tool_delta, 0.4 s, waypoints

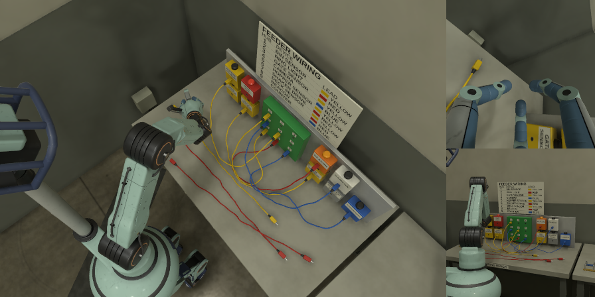R -206 1196 752, -25 45 85, 76 -45 46, 32, tips 0 -24 146, 21 12 146, -20 12 146. Base. Camera 1343, -5 92 40, 100 5 0

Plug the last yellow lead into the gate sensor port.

R485447563538516478499t500501500i500499500m500500500
